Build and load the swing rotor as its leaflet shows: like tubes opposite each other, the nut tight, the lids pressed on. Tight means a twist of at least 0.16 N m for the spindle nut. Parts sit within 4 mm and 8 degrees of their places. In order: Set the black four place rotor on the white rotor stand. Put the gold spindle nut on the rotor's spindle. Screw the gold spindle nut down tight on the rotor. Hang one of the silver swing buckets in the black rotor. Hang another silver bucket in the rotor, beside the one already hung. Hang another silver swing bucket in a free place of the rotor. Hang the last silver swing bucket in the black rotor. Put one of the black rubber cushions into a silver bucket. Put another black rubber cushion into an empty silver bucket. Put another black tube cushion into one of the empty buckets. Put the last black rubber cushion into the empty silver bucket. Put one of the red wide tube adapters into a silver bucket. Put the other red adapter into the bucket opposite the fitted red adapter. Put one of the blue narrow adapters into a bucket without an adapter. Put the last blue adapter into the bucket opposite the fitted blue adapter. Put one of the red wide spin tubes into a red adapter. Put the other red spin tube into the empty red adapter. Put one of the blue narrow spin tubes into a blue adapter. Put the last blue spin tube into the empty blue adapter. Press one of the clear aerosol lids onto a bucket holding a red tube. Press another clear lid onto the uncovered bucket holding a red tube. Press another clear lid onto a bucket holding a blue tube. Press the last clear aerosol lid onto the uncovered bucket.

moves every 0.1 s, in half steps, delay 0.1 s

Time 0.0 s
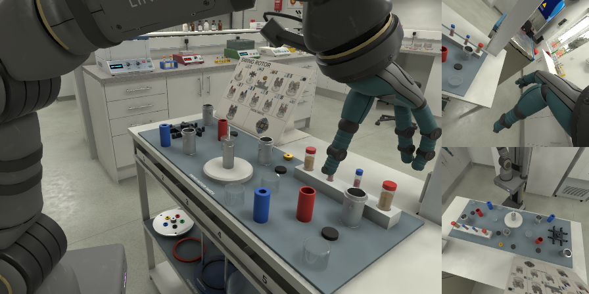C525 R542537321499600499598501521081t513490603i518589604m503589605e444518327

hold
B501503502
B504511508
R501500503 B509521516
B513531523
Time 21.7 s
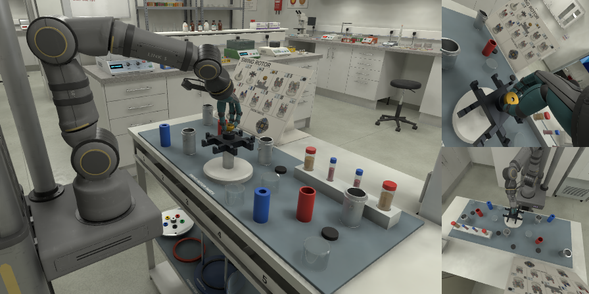C525 R505576451500600498559501580024t513520604i517557605m503558605e417517409

hold
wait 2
R500502500500546500500
R500502500500592500500t502518495i500488496m501495498
R500500500500620500500t502517496
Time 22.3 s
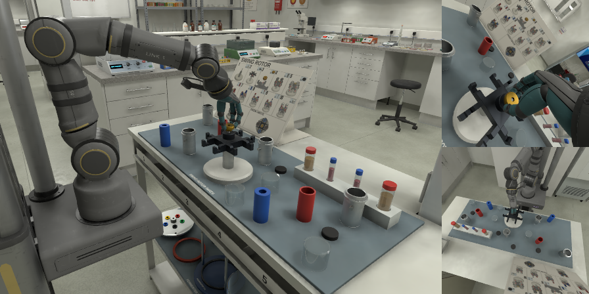C525 R505576451500600498578502563024t512521604i518557605m503558605e412517409

R500500500500626500500t503515496i499489496
R500500500499628498500t504513497i499489497e468514582
R500500500499628498500
R502500499499628498500t503512497
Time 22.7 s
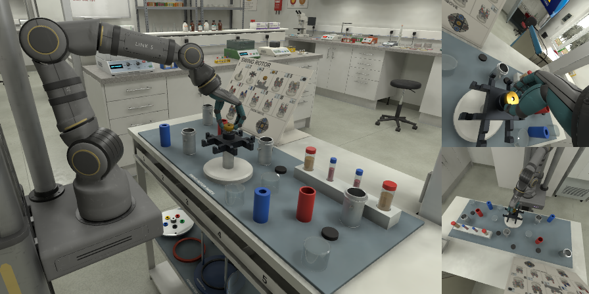C525 R506576450498600499599502487025t512522604i518559605m503559605e406520422

R500500500499626498500t503511497e551500564
R500502500499616498500m500494498
R500500500499602498500m500495499
R499498498500596500500
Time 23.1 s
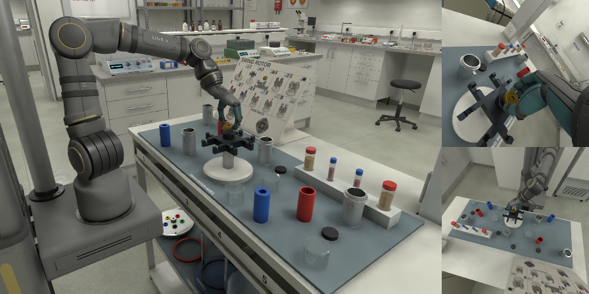C525 R506576450498600500564501423025t514521604i519559605m503559605e417519431

R499496498500602500500
R500500500501598502500t500508498i499491498m501497499
R500502500500532500500t499503500i499497500m500499500
R500498500500452500500t499500500i500501500m500501500
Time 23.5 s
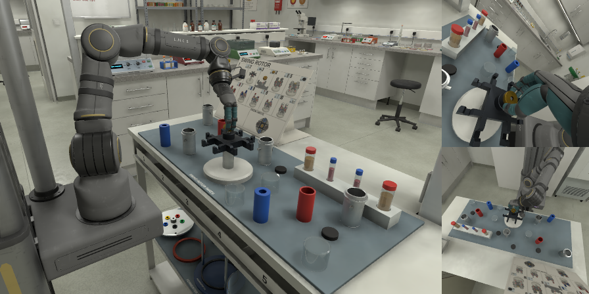C525 R505576449499600500516501401025t514521604i519559605m503558605e425525445

R499498498500406500500t500499500i500501500m500502500
R500504500500400503500t500498500i500501500m500503500e451472416
R503508500500404503500t500498500i500502500m500503500e435494457
R501502502500396500500t500494500i500505500m500506500e421506471
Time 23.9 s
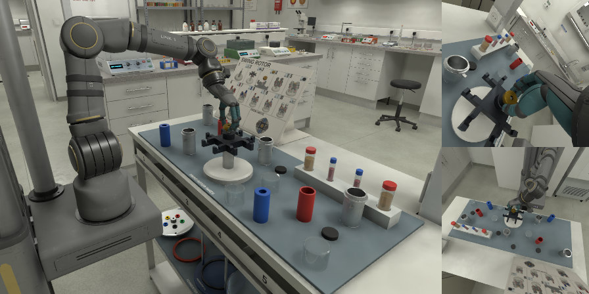C525 R505576450498600499569501428030t514519604i519562606m503561605e416519431

R500498500502384499500t499494500i500506499
R502496499502376499500t499495500i499504500m500504500
R503498497500374500500
R503498497500372500500
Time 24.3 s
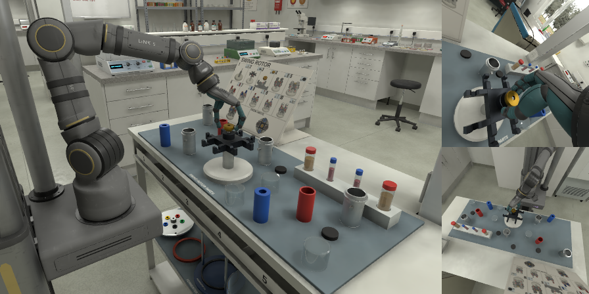C525 R505576451498600499600502497041t513513604i518567606m503566605e406519419

R503500497500372500500
R503502497500372500500
R504502499500372500500
R503500500500372500500
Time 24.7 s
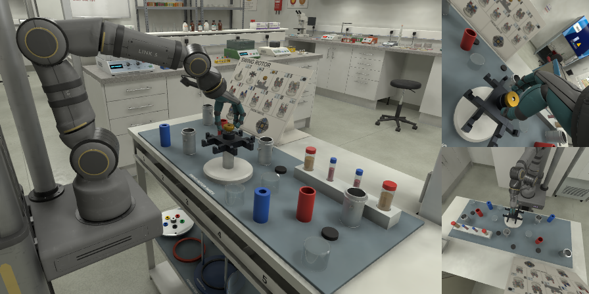C525 R505576451500600497570502572042t513513604i518567606m503566605e415517408

R503498500503370500500
R503498500503370500500
R503498500501370502500t500504500i500497500m500497500
R503500500501370502500t500509500i500491500m500492500
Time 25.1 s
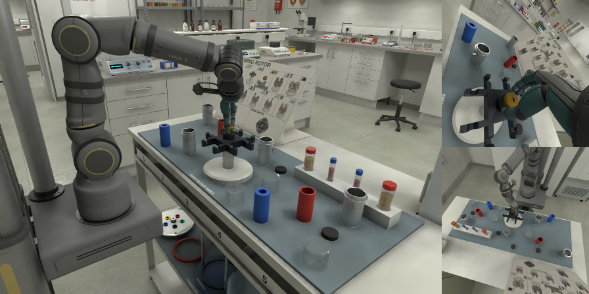C525 R504576452503600499494501600041t513513604i518567606m503566605e433517414

R502500499500386503500t500506500i500493500m500494500
R502500499500462503500t500505499i500497499m500499499
R500500500500550503500t500509498i500497499m500500499
R497498500500608500500t500513497i500495498m500499499
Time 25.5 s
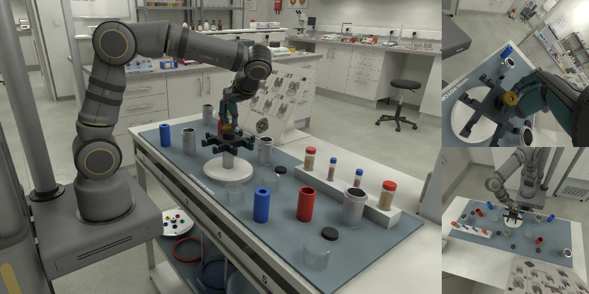C525 R505576451502600499464501593030t513518604i518560605m503561604e441518418

R496498498500626500500
R497498500501628502500t503514497i500494499m500496500
R498498501501628502500e395502462
R497498503500630500500i499493499
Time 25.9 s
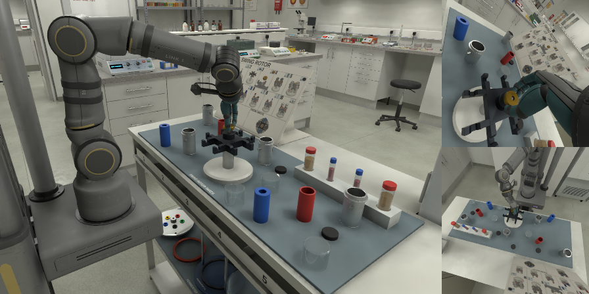C525 R505577451500600498543501590026t510521604i518559605m503559604e422516408

R498498504500630500500
R498498504499626498500i499492498
R501498504499624498500t505511498
R501498504499626498500i500491498
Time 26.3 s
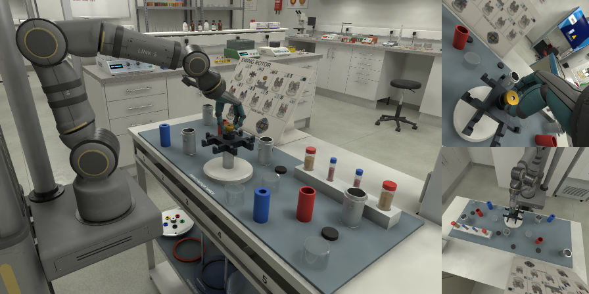C525 R506576450498600498595502530025t510522604i517560605m503559605e409518412

R501498502499628498500e493506580
R501498502499630498500
R501500502499626498500
R503498503499602498500
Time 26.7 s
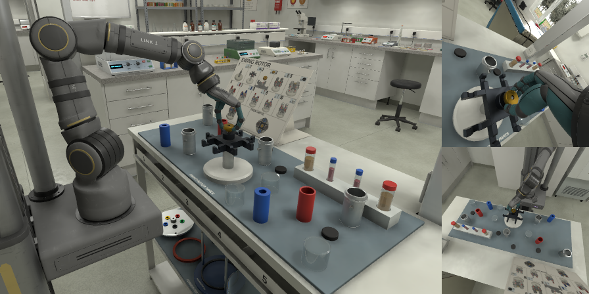C525 R505577450497600500587502451025t512522604i518560605m503559605e411519425

R504498502499570498500
R503498500499548498500
R503500500500540500500
R500496500500540500500
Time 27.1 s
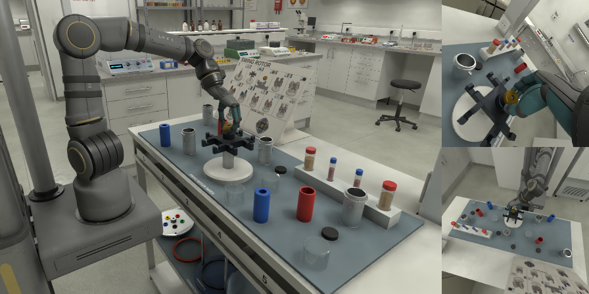C525 R505577449498600500563501422025t512522604i518560605m503559605e423517424

R503496500500540500500e621504418
R503496500502550499500
R503498500500578500500
R503500500497580500500t502507498i499493498
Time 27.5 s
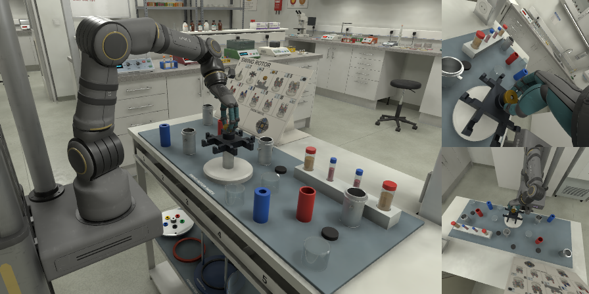C525 R505576449498600502534502406025t513522604i518561605m503559605e445519413

R504500499497514500500t500502500i500498500m500499500
R502496499500442500500t500499500i500501500m500501500
R499498498500412500500t501499500i500502500m500502500
R500502500497418500500t500498500i500502500m500503500e331482577
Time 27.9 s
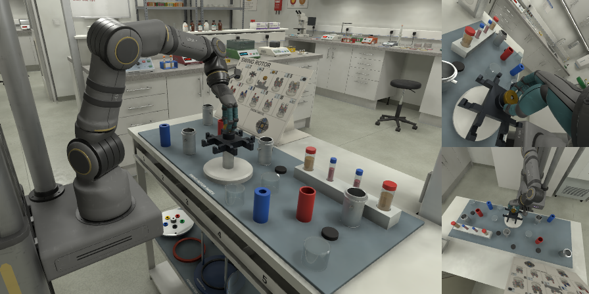C525 R505576449498600501547502412028t513520604i518562605m503560605e436517415

R503502500497426500500t500497500i500502500m500503500
R506496501502414499500t500493500i500506500m500506500
R504494499502396499500t500493500i500506500
R502494499502380499500i500503500
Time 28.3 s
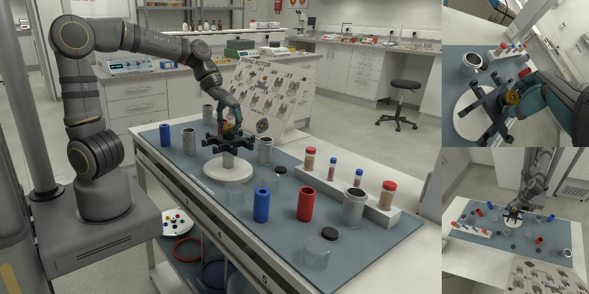C525 R505577450497600499587502450039t513515604i518568605m503565605e412518424

R502496499502374499500i500499500m501501500
R503498497502372499500
R503500497500376500500
R503502497500376500500
